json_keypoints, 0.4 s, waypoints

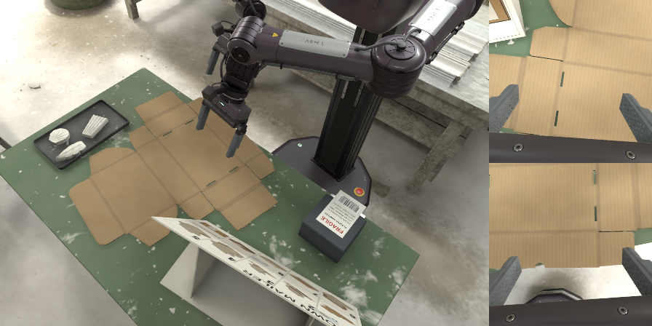R 427 -172 974, 48 0 -88, 0 -100 0, 110. L 587 -12 980, 44 0 -90, 0 -100 0, 110. Base. Camera 948 471 1690, -41 -43 -80, -74 67 3
{"right": {"points": [368.7, -173.0, 1079.5, 426.5, -107.4, 974.7, 426.5, -237.4, 974.0]}, "left": {"points": [534.0, -12.8, 1087.7, 586.5, -77.4, 979.6, 586.6, 52.6, 980.1]}, "base": [0.0, 0.0, 0.000]}

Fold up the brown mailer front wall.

{"right": {"points": [368.7, -171.4, 1079.8, 426.6, -106.2, 974.8, 426.5, -236.2, 974.5]}, "left": {"points": [533.8, -11.5, 1087.6, 586.6, -76.1, 979.5, 586.5, 53.9, 980.0]}, "base": [10.4, -37.3, -0.064]}
